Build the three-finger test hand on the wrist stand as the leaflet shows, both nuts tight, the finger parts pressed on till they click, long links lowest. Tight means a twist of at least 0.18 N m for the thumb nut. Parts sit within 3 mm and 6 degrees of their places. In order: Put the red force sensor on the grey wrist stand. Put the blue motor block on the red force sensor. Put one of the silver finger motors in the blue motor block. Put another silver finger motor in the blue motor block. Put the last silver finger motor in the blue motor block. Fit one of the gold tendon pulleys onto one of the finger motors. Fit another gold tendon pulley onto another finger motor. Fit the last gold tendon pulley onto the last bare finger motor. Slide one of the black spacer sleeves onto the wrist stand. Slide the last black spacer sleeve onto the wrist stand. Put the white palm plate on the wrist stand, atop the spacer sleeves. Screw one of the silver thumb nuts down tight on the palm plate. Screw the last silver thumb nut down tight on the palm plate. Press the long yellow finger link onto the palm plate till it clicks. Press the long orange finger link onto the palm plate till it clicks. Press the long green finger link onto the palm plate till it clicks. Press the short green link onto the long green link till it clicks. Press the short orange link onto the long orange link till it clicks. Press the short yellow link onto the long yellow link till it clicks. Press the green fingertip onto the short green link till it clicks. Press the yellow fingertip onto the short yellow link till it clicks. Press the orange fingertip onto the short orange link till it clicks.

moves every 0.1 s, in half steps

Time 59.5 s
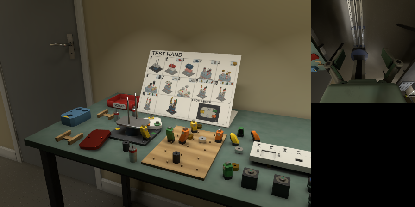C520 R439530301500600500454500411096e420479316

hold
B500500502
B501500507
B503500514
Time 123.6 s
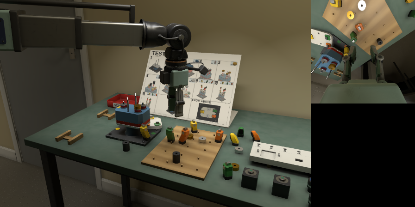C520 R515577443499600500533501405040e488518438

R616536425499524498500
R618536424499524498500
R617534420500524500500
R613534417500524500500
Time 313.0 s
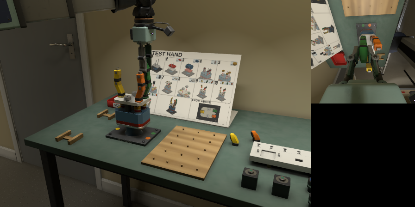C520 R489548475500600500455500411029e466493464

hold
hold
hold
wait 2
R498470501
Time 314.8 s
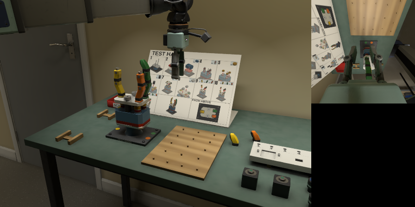C520 R518554466499600500460499408036e493497458

R601596468
R600594470499494498500
R600592475499494498500
R599592473499494498500
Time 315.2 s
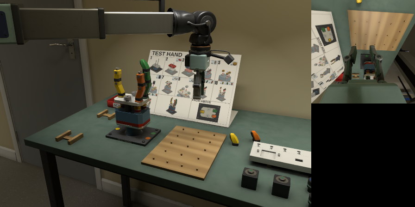C520 R535570461499600500463499407036e509511455

R598592471500496500500
R599592468500494500500
R600590470500494500500
R596584472499494498500
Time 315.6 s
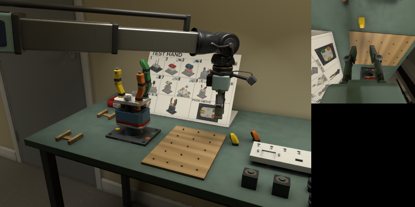C520 R553586456499600500466499406036e527525450

R585576476
R565558480500496500500
R544540482500498500500
R523518488
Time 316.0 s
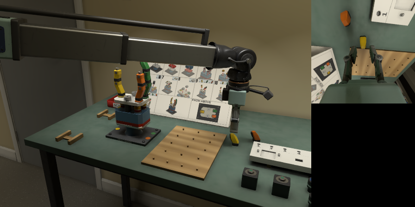C520 R563596452499600499468499405036e539535447

hold
hold
hold
R503518501
R504538500501500497500
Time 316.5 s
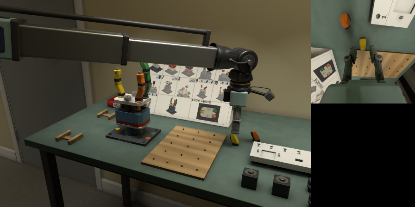C520 R564597452499600499468499405036e540536447

R504558500
R504564498
R502554499
R502538499
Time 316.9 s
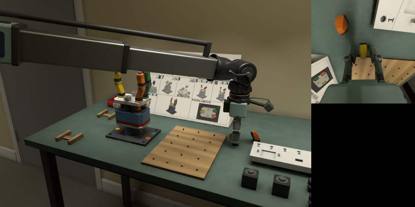C520 R565607452500600500468500405036e540545447

R500522500
hold
hold
R500500500500500500464
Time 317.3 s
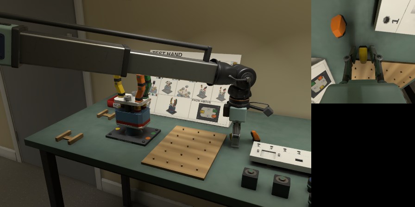C520 R565609452500600500468500405036e540548447

hold
hold
hold
hold
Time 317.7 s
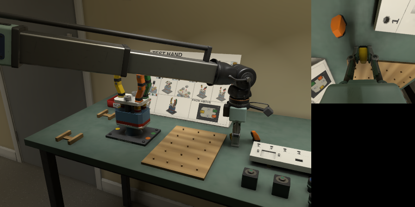C520 R565609452500600500468500405021e540548447

hold
R500468500
R498434501500498500500
R490398502500488500500
R478386505500476500500
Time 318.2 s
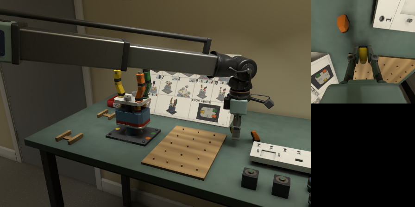C520 R564601452500600500470500405021e540540447

R461380511500460500500
R442382517500444500500
R425384522500428500500
R414388522500416500500
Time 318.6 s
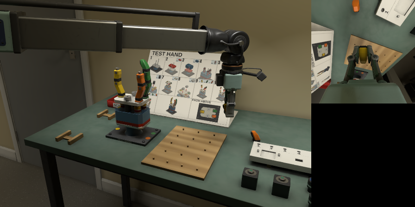C520 R556580455501600500499500400021e531521448

R408390522498408501500
R404392524499406503500
R404392528499402503500
R404394528501400502500
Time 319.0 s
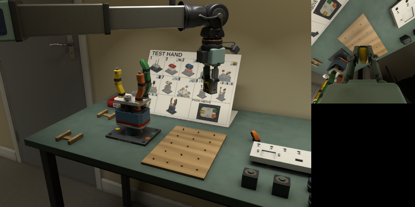C520 R540561459500600500552500414021e515504452

R402396529500400500500
R397400533500400500500
R394412532500402500500
R390424532500402500500
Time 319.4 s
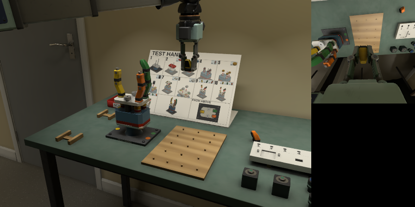C520 R522544464501600500591499458021e498489456

R387440531501404502500
R385452531500406500500
R382462533498408501500
R381468536500408500500
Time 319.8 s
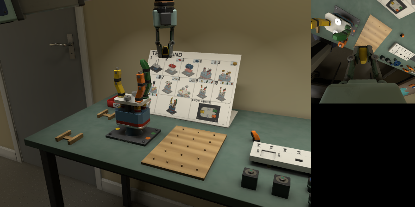C520 R502534470501600500599499513021e479481460

R375476538501408502500
R371486539501408502500
R372494535500410500500
R375502533500414500500
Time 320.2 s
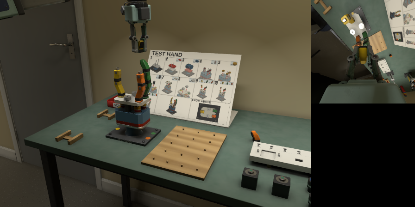C520 R481531476501600500578499563021e459479465

R395516528501428502500
R418532522501444502500
R448550515501464502500
R468558511500478500500
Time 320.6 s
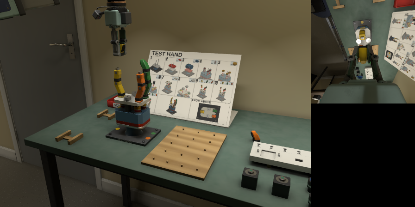C520 R465536480500600500550500587021e444483467

R485550506
R493534505
R497516503
R498506501
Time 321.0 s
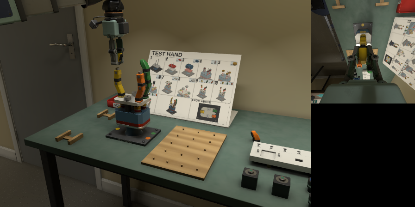C520 R463543481500600500546500589021e442489468

hold
hold
hold
R500508500
R501516502
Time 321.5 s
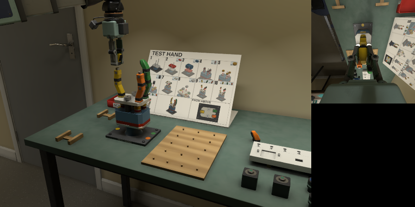C520 R463543481500600500546499589021e442489468

R501522502
R500522500
R500514500
hold
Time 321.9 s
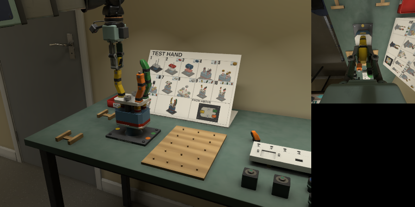C520 R463546481500600501546499589021e442492468

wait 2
R500508500
R501510502
R501514502
R501516502
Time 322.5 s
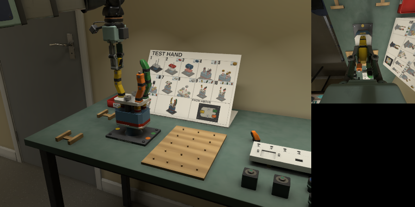C520 R463547482500600500546499589021e442493468

R500516500
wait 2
R501506502
R501502502500500500515
R501502502500500500508
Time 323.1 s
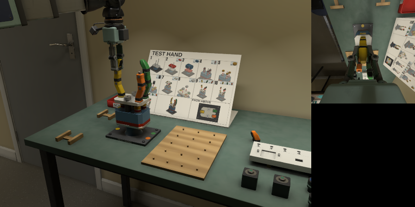C520 R463548482500600500546500589021e442493468

hold
hold
hold
hold
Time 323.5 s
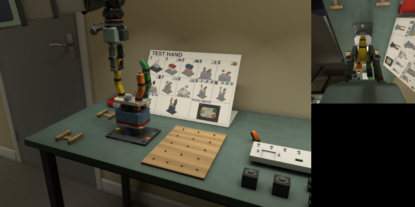C520 R463548482500600500546499589029e442494468

R503460501500502500500
R507422501500508500507
R515400500500524500500
R529408497500542500500
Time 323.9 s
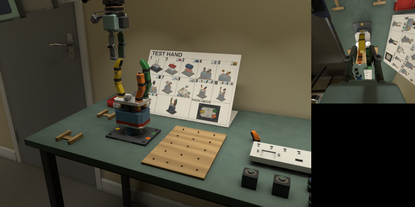C520 R464536482501600500553499585037e443485469

R562434488501558502500
R596462481501566502500
R625490473499570503500
R639506470498572501500
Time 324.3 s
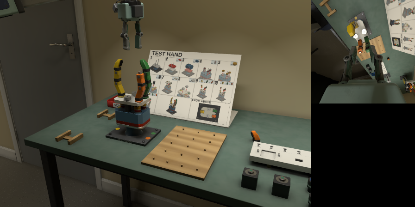C520 R480530479500600500581500559036e456478467

R639516471498570501500
R634520474499568498500
R628526474499566498500
R621530474499566498500
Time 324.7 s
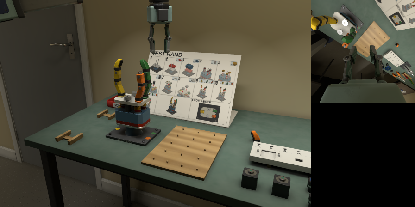C520 R503533474500600500598500521036e479480464

R619542473500566500500
R616554477500566500500
R617562479500566500500
R618566478499568498500
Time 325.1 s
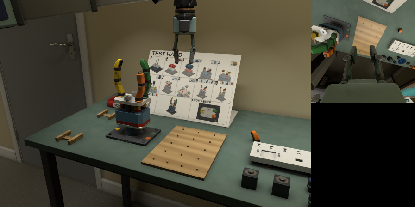C520 R524542470499600500598501482036e498487461

R617572474499568498500
R612578474499570498500
R611586475500570500500
R610592479500570500500
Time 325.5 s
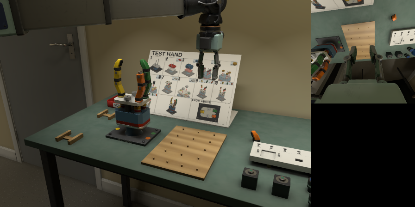C520 R543556466499600500583500444036e517498458

R609598482500568500500
R603602482499568498500
R596602482499568498500
R595600483499568498500
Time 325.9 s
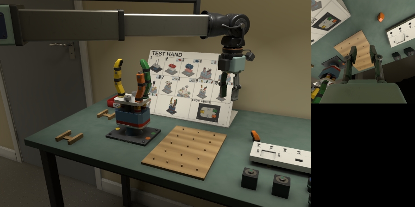C520 R561573463500600500554500416036e535513456

R594602481500568500500
R593600479500566500500
R586594482500564500500
R578580484500560500500
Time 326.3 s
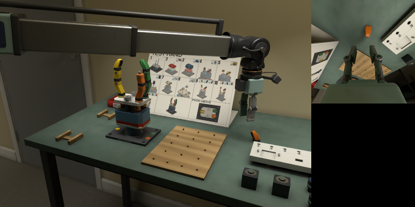C520 R577590459499600500517500402036e551529453

R557558487500544500500
R537538491499526498500
R518520497
hold
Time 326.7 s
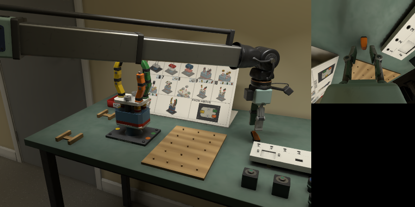C520 R583597458500600500501500400036e559536452

R502502499500500500500
R500500500
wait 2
R501512497500502500500
R504526494
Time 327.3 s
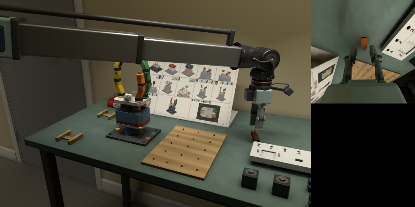C520 R583597458500600500501500400036e559537452

R504540494
R503542497
R501534497
R501524497
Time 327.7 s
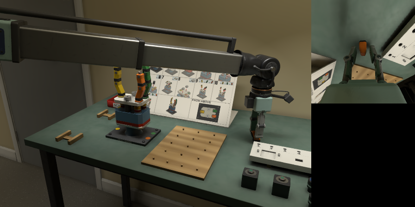C520 R584604457499600500501500400036e560543451

R501512497
R500506500
hold
R500500500500500500464
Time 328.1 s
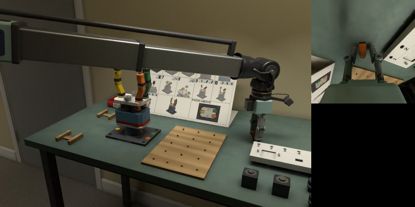C520 R584605457500600500501500400036e560544451

hold
hold
hold
hold
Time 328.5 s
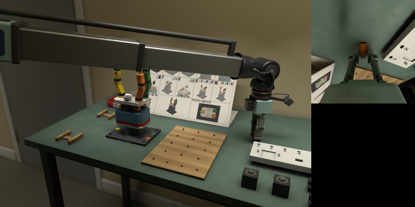C520 R584605457500600500501500400020e560544451

hold
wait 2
R490468502500502500500
R474438506500504500500
R439412510500508500500
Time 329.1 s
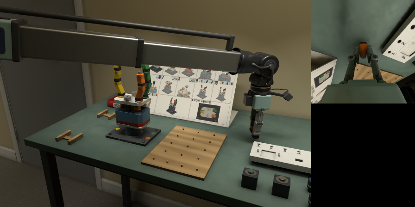C520 R582599457500600500499500400020e558540451

R406410512500512500500
R383412511500516500500
R376414507500516500500
R379416506500516500500
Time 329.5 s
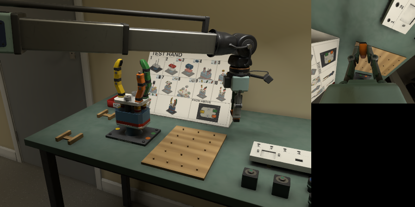C520 R562584459500600500490500400020e540527453

R384414506500516500500
R386414505500516500500
R386410505501516502500
R383412504501516502500
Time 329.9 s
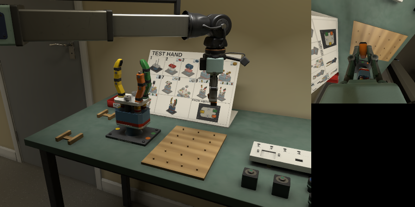C520 R543569460500600500481500402020e520513453

R382410507501516502500
R380412512500516500500
R379412517500516500500
R381418516498516501500
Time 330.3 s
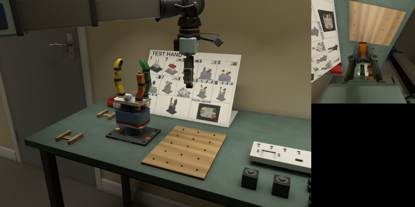C520 R522553462500600500471500404020e500499454

R382420513499516503500
R382420513501516502500
R384418513501516502500
R386418512500516500500
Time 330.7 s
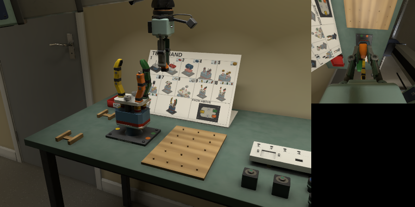C520 R502539464500600500462500407020e481487455

R394422511500516500500
R409450509500514500500
R428482508501510502500
R452520504
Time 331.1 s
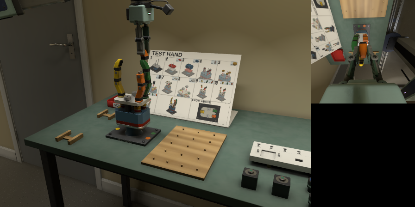C520 R487532466500600500455500411020e465479456

R473542502501504502500
R487544501
R496532500
R497518499
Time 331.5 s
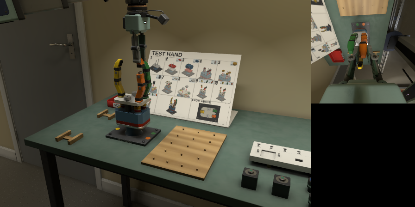C520 R484538466500600500454500411020e461485456

hold
hold
hold
R499504498
R497510497
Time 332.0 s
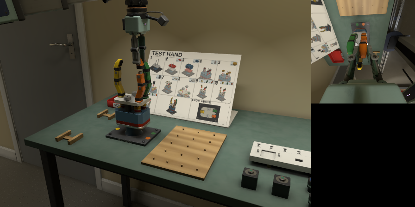C520 R484539466500600500454500411020e461486456

R496514495
R497514497
R497514499
R499514498
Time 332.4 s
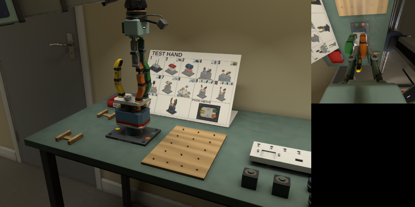C520 R483542465500600500454500411020e460488455

hold
hold
R497504499
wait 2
R497506499
R498508501
